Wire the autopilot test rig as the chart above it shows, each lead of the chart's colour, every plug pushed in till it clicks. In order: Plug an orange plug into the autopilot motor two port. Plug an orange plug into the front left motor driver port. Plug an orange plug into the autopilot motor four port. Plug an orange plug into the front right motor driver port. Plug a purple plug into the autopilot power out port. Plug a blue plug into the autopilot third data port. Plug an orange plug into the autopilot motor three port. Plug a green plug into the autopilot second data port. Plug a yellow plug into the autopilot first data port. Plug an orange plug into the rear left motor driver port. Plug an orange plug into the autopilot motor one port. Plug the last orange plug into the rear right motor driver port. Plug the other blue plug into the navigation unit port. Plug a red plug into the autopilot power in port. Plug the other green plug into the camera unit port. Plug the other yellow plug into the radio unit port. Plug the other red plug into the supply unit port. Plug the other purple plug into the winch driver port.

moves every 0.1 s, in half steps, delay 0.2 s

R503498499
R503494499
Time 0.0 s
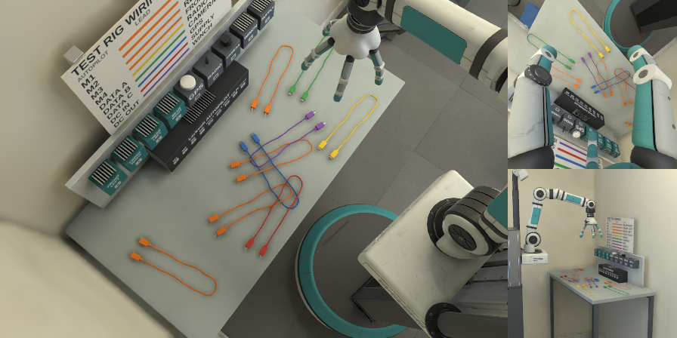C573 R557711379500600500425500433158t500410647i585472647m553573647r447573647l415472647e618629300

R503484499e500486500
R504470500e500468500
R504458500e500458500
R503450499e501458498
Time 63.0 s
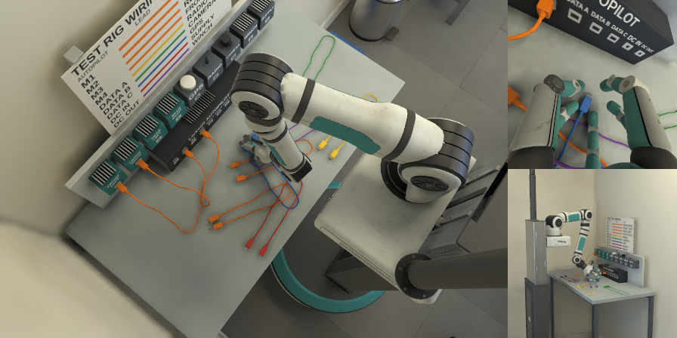C573 R508811372458566562590523536045t500470647i530490647m518525647r484526646l472490647e509672342

R500506500t500506500i494502500m497495500r500494500l506503499
R500504500t500502499i498500499m499499499r498497499l503502499
Rt500506497i493502496m496494496r501492496l509505496
R502502501t500510495i487504493m492489493r505486493l515507492
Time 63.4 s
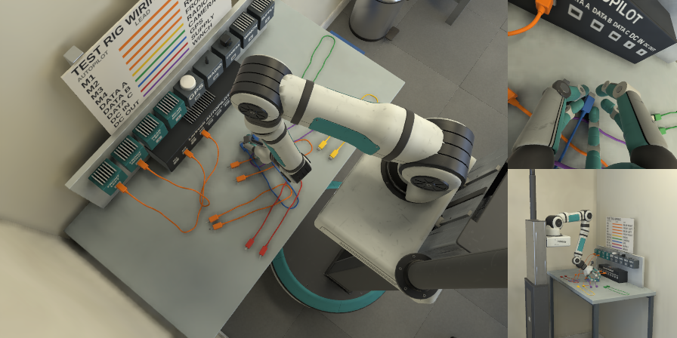C573 R509812372459566563590522536027t500479647i520494647m513517647r491519647l480492647e508673342

R502504501t500513493i483506490m489485490r508482490l519508489
Rt500512494i485505491m490487491r508482490l519510488
R502498501t500506497i491503495m494492495r504484492l514510491
R502494501t500504498i495502497m496494496r502487494l511510492
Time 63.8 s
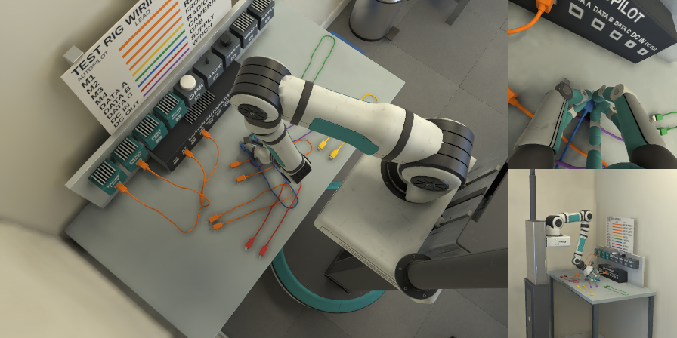C573 R508813372458566563590523536010t500488642i509497641m507509641r496516643l487490644e508674342

R502488501t500492505i509497506m505507505r494502504l494502503
R503482499r493502504l493502503
R499474497497498501500r492501504l493503503
R495466497493492501500t500499501i502500502m501502502r494497501l497505501
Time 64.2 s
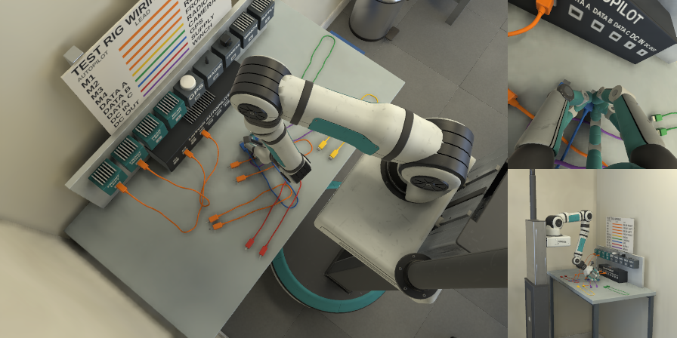C573 R508811373458566563590523536014t500486644i512496643m508510643r495517646l485490646e508672342

R488464492487484503500t500504500i497501501m498497501r498497499l501504500
R483464485482478504500t500506497i492503496m495494496r505489494l510506495
R480462477479468507500t500513493i483506489m489486489r512480487l521509487
R480458468476462508500t500516489i477507483m486481483r516474481l528511481
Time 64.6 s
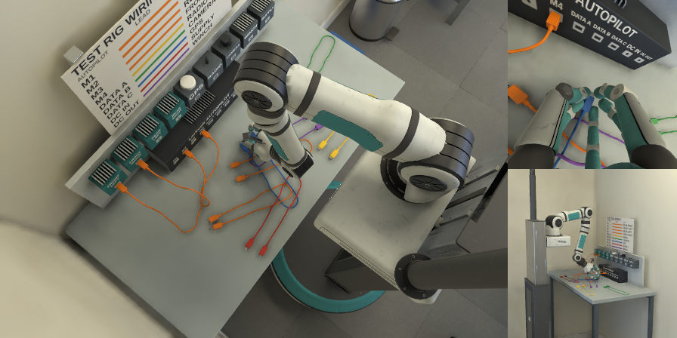C573 R506805371452569554587527542020t500484647i516495647m510514647r489519648l479492648e513661347

R484454461477456511500t500512492i484505487m490486488r511477484l522512484
R488450453478452513500t500509494i486504490m492488491r508480487l518513487
R496444446479452516500t500510493i484505488m490486488r509478484l520514484
R501440440479450519500t500511493
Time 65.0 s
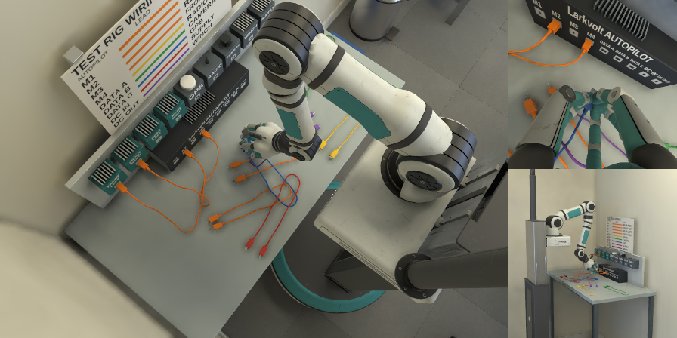C573 R501795362436572526569540560006t500491642i508497642m505508642r497514644l488489644e524649359

R504436435480448521500r509477484
R505430433482450522500
R509428428483450525500i483505488
R511426425483450529500
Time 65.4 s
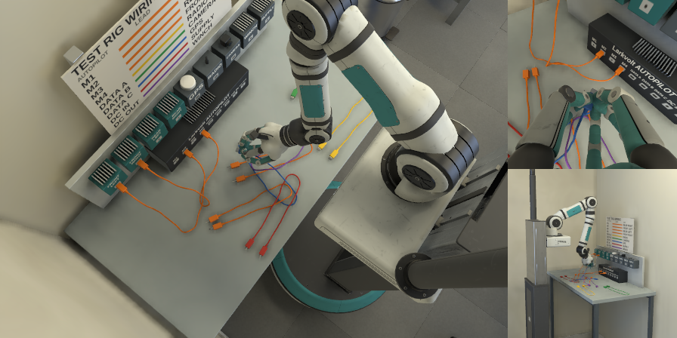C573 R500782348424564490538557573006t500491642i508498642m505508642r497514644l488489644e535641367

R513426421480452530500i484505488
R514424420481454529500
R516426414479452528500r509478484
R517432408480452526500t500510493l520514485
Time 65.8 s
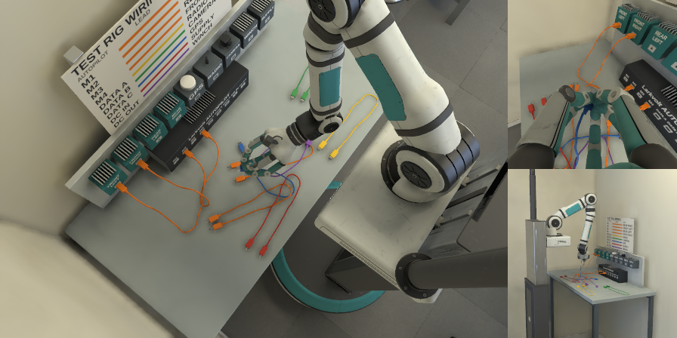C573 R502765330422544455499570572006t500491642i508498642m505508642r497514644l488489644e541636368

R508452399489454521500
R494478392501460516500
R477518399519472507500
R466552411533484501500
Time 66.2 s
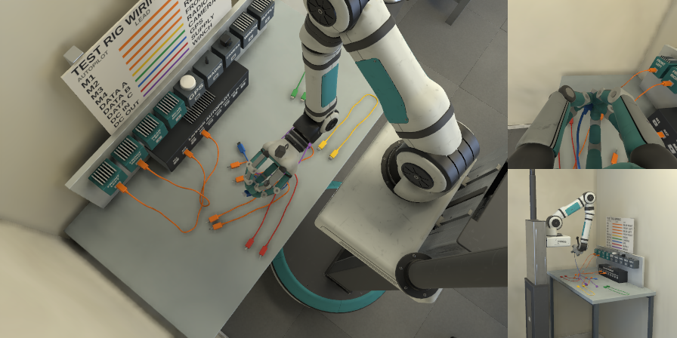C573 R504753308437527428464573559006t500491642i508498642m506508642r497514644l488490644e533634358

R461576427541492498500
R458590441544498497500r509477484
R455596451543500499500
R454600454539500502500
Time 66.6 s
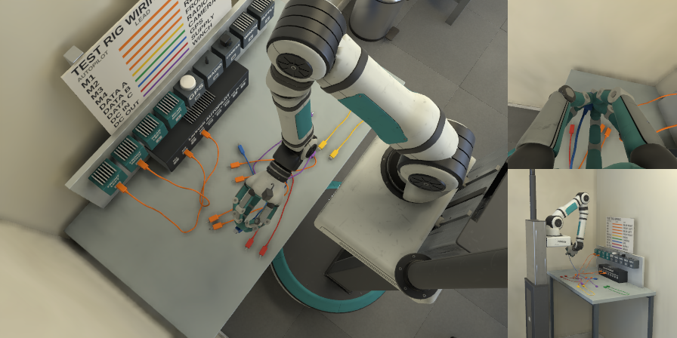C573 R496766290445545430456556570006t500491642i508498642m506508642r497514644l488490644e519637334

R454600457534500504500
R456598458529500505500
R463590461523498507500
R473582469518498504500l520515485
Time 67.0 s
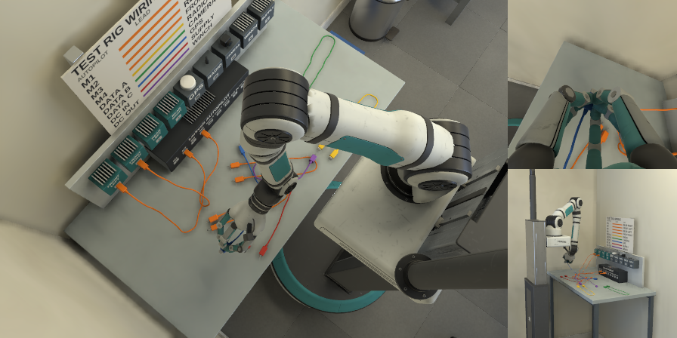C573 R485789279445562444455535582006t500491642i508498642m506508642r497514644l488489644e510651313

R481566479510500503500
R489550486505502503500
R492534489
R491522491
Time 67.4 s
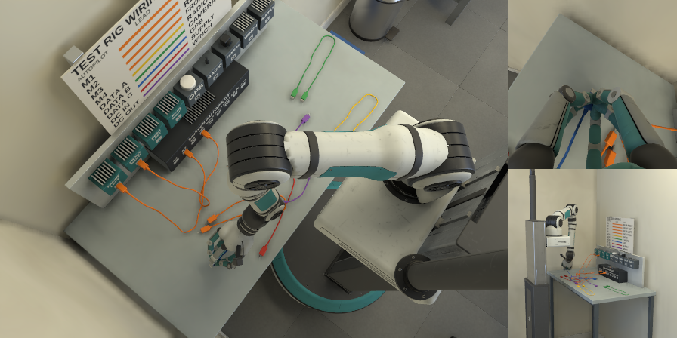C573 R479806273444565450453524585006t500491642i508498642m506508642r497514644l488490644e506664303

R493514492
R493512492
R495510493
R496508496
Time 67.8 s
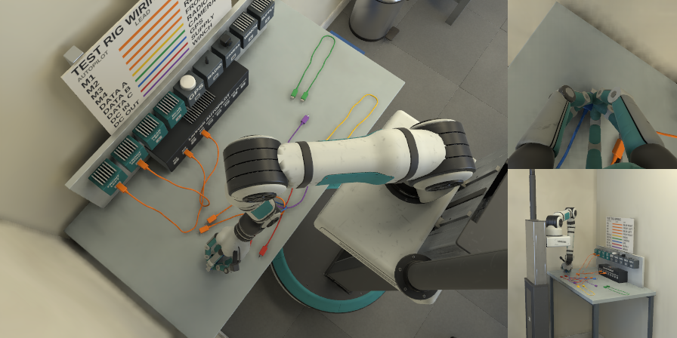C573 R476811271443566450453523585006t500491642i508498642m506508642r497514644l488490644e505669301

R498504499
hold
hold
hold
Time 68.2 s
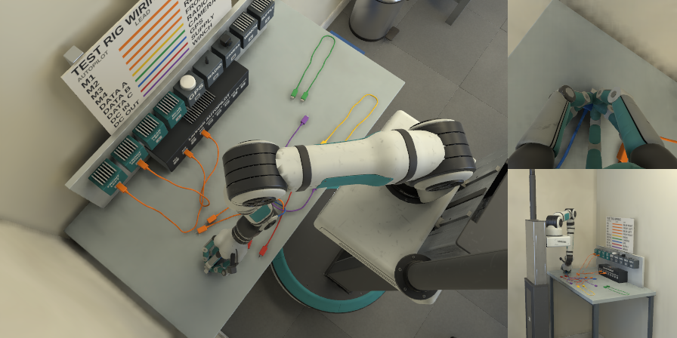C573 R475813270443566451453523585006t500491642i508498642m506508642r497514644l488490644e505670301

R503498499
hold
Rl519515485
Rt500506496i490503493m494491493r506486491l513508491
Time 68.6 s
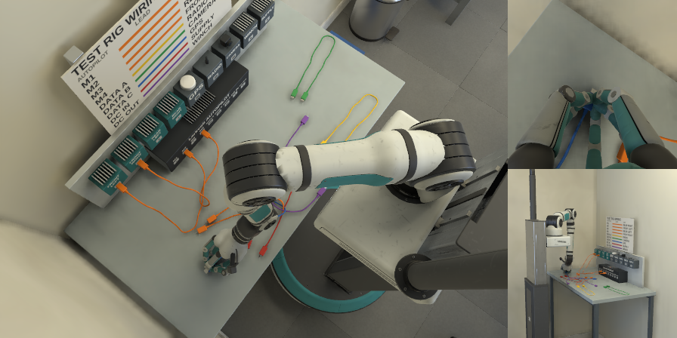C573 R475813270443566451453523585006t500491642i508498642m506508642r497514644l488490644e505670300

Rt500501499i498501499m499498499r501497499l502502499
Rt500499500i501500500m500501500r499500500l499500500
Rr499500500
Rt500500499i500500499m501501499r500500499l500500499
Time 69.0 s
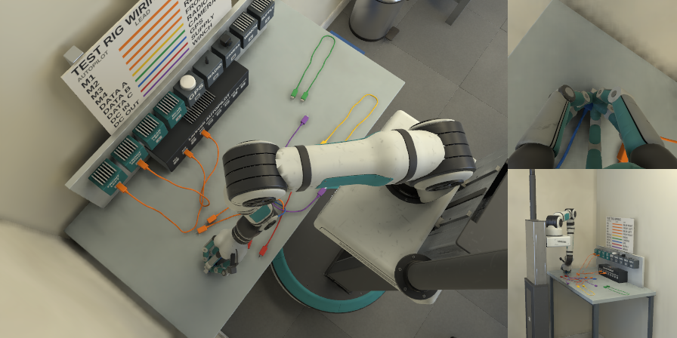C573 R475813270443566451453523585009t500489643i510497643m506509642r496516645l487489645e505670300

Rt500500499i500500499m501501499l500500499
Rt500497500i503499500m502503500r499502499l497499499
Rt500490502i510497502m506508502r493504500l491501500
Rt500485503i515495503m509512504r490508501l485500501
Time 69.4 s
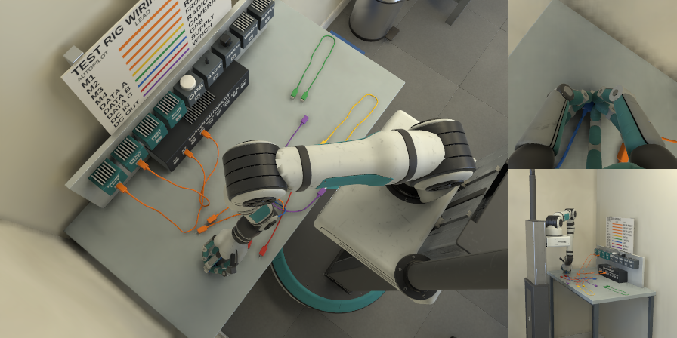C573 R475813270443566451453523585013t500488643i511497642m507511642r495518645l485488645e505670300

Rt500483503i517494504m511514504r488509502l484501502
Rt500487502i514495503m508511503r489509502l484499503
Rr488509502l483500503
Rr488508502l483500503
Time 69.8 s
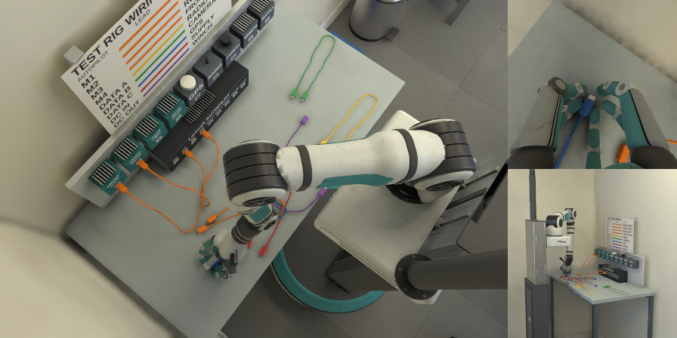C573 R475812270443565451453523585041t500470646i528491646m517524646r488523645l477488644e505669300

Rt500498500m501502500r487509502l482501503
R508506502t500499500m501501500r487509503l482501503
Rr487509503l482502503
R509508504r487508503l482502503
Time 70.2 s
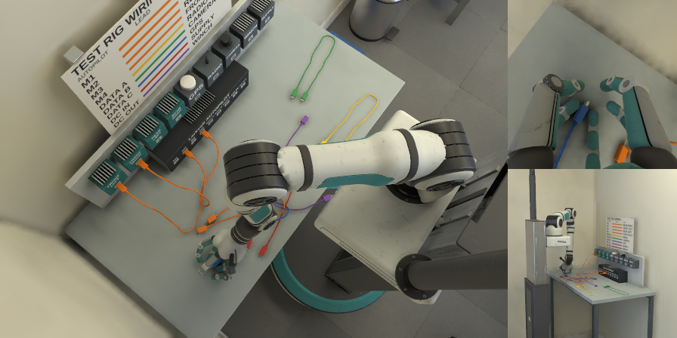C573 R474811270443566451453523585049t500466646i532490647m519527646r483525645l471488645e506668300

R509506504r488508503l482502503
R510504503r488508503
R510500503l483502503
R509492504r489507503l484502503
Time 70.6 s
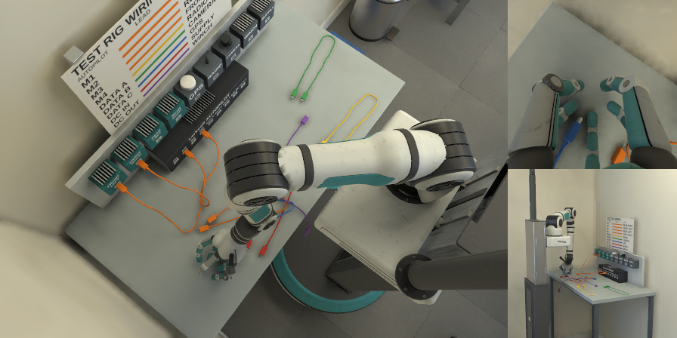C573 R475810270443566451453523585052t500466646i532490647m520527646r480528646l468489646e506668300

R507484504
R505476503l489501502
R504464504501502498500r501500500l495501501
R505456516501510498500r508495498l508499499
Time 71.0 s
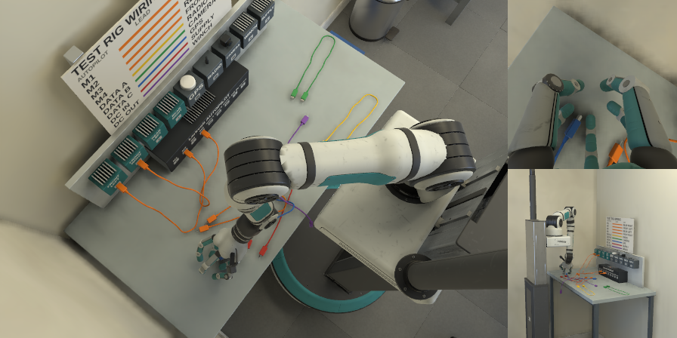C573 R475807270443566451453523585059t500466646i532490647m520527646r470534649l454491648e506664301

R512456533503522495500r509494498l513499498
R517462551503534490500r507495498l513498498
R521472564503544490500l509499499
R527480576503550490500
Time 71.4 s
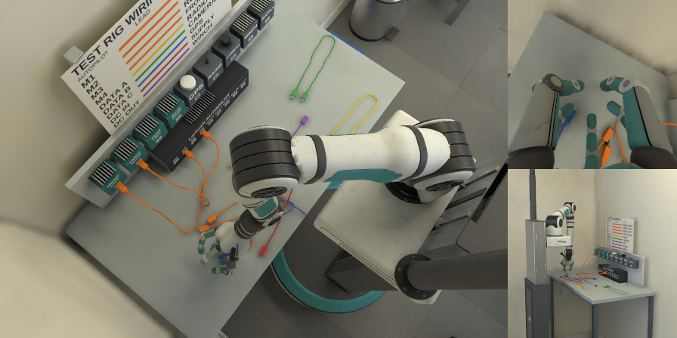C573 R477798277439569461468524592053t500466646i532490647m520527646r478529647l463490647e510653301

R530484582503552490500r501499500
R530488587504554491500
R528490590504554491500
R528492592504554493500
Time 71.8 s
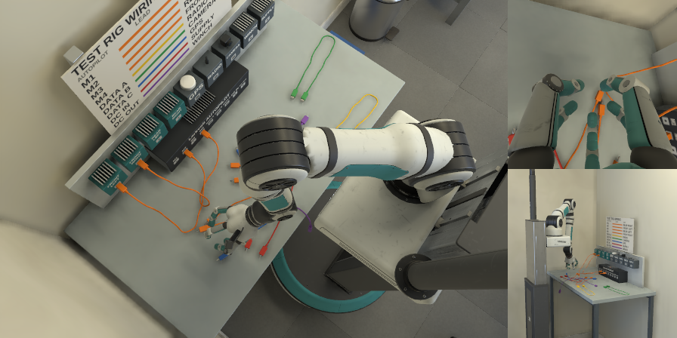C573 R483795296435575487507523597052t500466646i532490647m520527646r480528647l468489647e512647303

R528496597504554493500
R527500598504554491500
R525504598504556488500
R522506594501556489500
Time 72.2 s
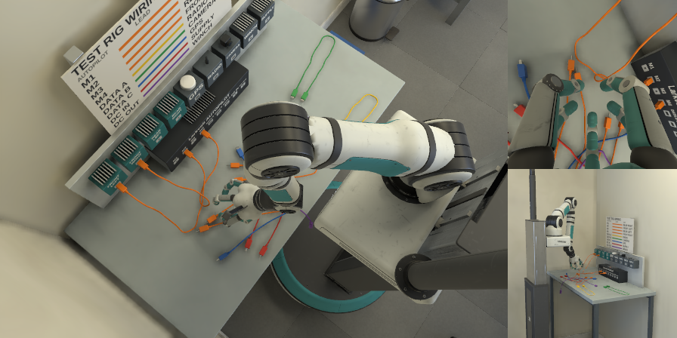C573 R489794318440579514546520587052t500466646i532490647m520527646r480527647l468489647e513644308

R520506593499554493500
R519508588500554496500
R518508581500552496500
R516508571499548497500
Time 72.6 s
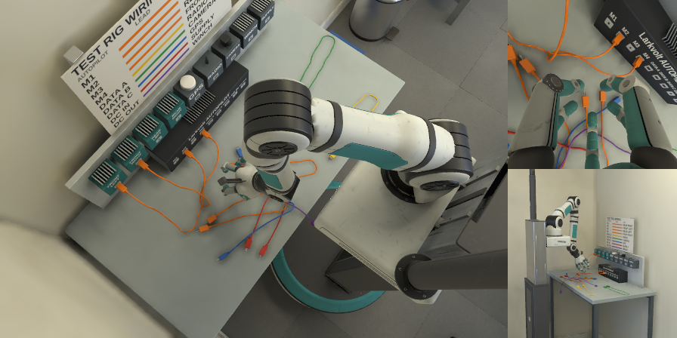C573 R493796338455582535578517561052t500466646i532490647m520527646r480527647l468489647e513643317

R512510562497540501500
R508512551499532502500
R505516538500522500500
R501516525500512500500
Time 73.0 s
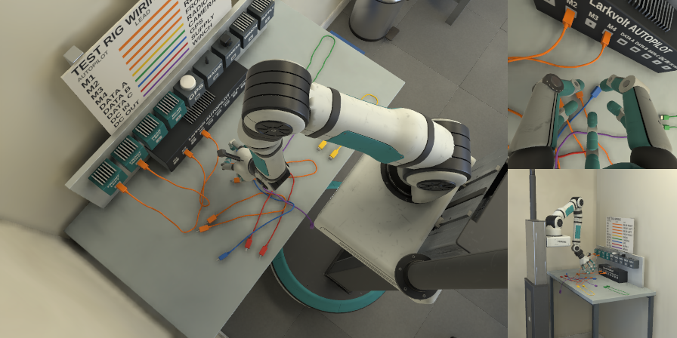C573 R496799352468583545593517534052t500466646i532490647m520527646r480527647l468489647e513645324

hold
R503500504
hold
hold
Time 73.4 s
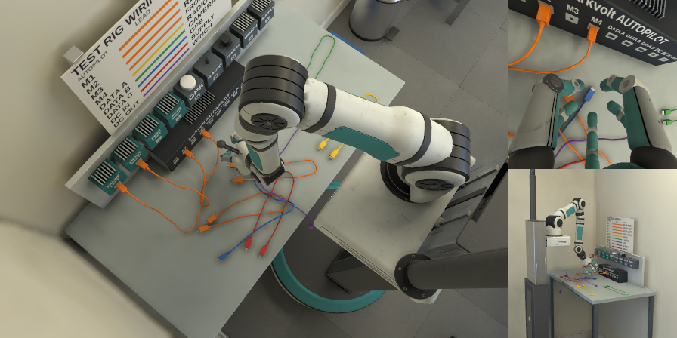C573 R496801356471583547594517529052t500466646i532490647m520527646r480527647l468489647e512647327

hold
hold
hold
hold
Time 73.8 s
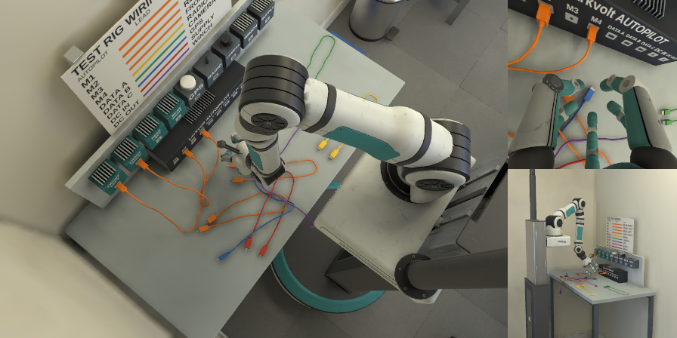C573 R496801356471583547594517529052t500466646i532490647m520527646r480527647l468489647e512647327

hold
hold
hold
hold
